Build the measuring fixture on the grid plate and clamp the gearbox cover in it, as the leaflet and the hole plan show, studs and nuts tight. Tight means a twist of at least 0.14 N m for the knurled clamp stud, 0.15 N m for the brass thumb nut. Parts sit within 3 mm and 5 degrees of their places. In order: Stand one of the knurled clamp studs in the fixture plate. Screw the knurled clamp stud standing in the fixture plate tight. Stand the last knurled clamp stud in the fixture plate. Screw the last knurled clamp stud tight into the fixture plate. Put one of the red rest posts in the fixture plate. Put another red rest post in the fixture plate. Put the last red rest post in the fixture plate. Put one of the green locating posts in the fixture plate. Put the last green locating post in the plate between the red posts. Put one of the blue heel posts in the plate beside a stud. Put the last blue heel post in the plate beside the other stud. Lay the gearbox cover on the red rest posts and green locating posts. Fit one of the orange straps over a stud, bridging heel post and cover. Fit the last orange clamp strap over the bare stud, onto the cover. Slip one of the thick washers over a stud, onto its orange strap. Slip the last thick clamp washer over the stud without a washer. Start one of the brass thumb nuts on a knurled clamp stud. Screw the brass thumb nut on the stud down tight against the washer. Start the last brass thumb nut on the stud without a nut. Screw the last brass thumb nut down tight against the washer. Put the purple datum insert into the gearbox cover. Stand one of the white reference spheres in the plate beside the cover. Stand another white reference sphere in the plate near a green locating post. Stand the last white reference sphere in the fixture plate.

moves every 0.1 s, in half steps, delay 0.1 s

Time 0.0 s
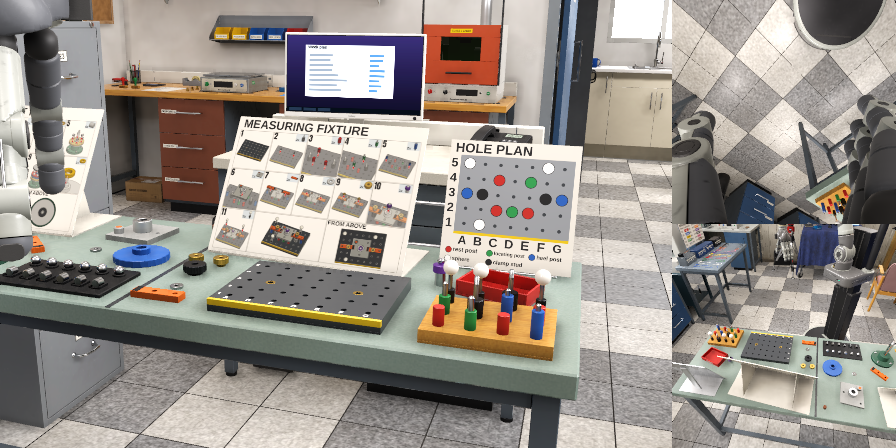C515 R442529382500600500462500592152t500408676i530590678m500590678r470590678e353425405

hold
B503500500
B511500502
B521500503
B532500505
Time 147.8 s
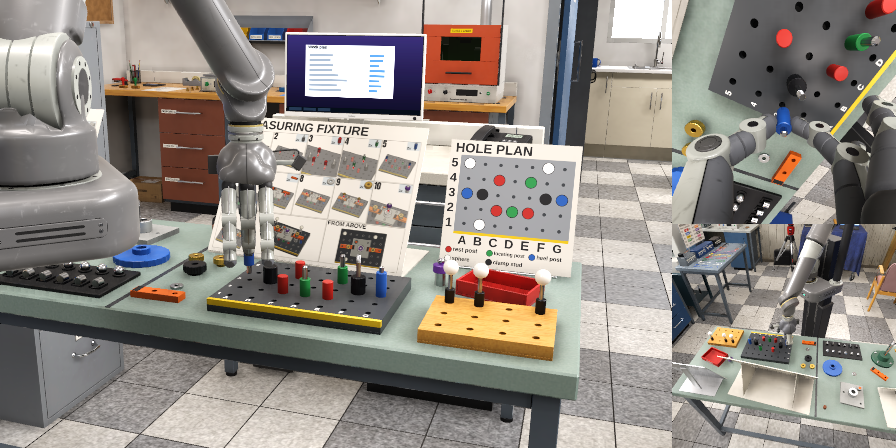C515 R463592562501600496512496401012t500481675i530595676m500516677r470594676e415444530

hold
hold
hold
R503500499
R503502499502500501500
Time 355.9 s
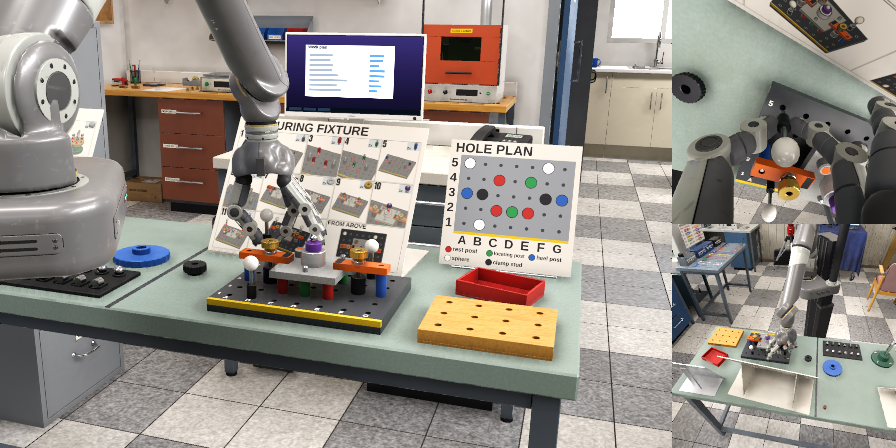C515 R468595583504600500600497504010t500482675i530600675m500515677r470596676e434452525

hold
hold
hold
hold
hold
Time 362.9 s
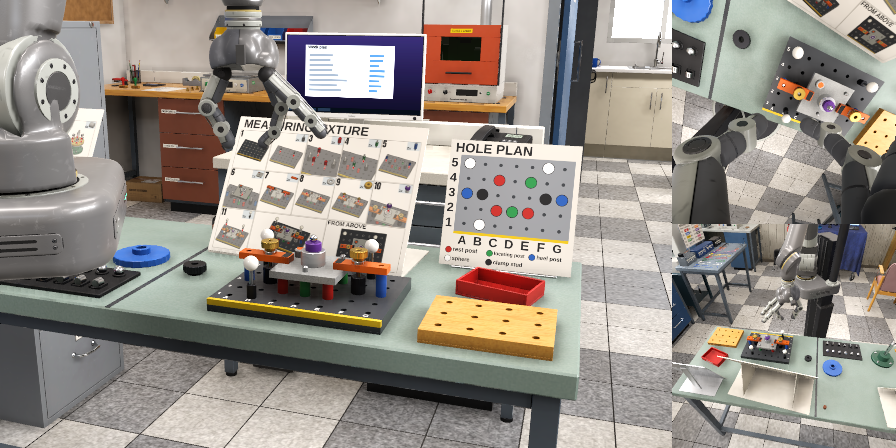C515 R462545563500600500600500503037t500469676i530625657m500529678r470625657e423426487

hold
hold
hold
hold
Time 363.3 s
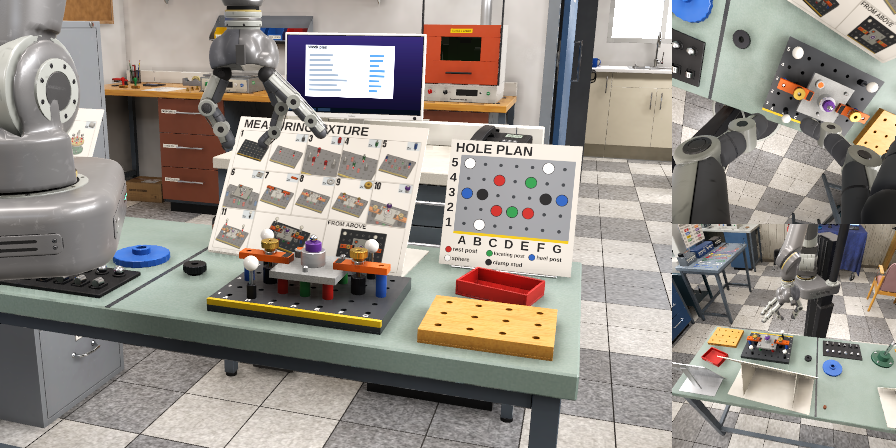C515 R462545563500600500600500503037t500469676i530625657m500529678r470625657e423426487

done
